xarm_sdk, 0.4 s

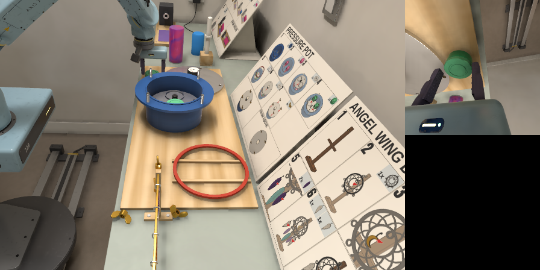R 482 290 44, 0 0 -100, -100 0 0, 59. Base. Camera 565 -737 549, 11 79 -60, 99 -8 8
arm.set_servo_cartesian([481.8, 289.7, 44.0, -180.0, -0.1, -90.2])
arm.set_gripper_position(691)
base.move(0.0, 0.0, 0.0)

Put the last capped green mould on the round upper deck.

arm.set_servo_cartesian([481.8, 290.7, 36.7, -180.0, -0.1, -90.2])
base.move(0.0, -0.1, 0.0)
